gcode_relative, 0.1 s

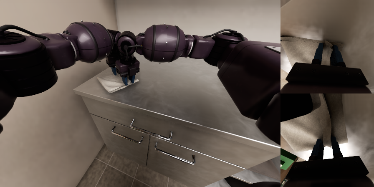R 743 -150 925, 13 2 -99, 15 -99 1, 26. L 875 -124 924, 14 2 -99, 17 -99 1, 26. Camera 340 -35 1165, 72 -32 -62, -41 -91 0

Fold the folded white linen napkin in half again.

T1 G91 G1 X-0.9 Y5.6 Z6.3 A-0.1 B0.3 C0.0 S25.9
T2 G91 G1 X-1.2 Y5.0 Z6.3 A-0.1 B0.3 C0.0 S25.7
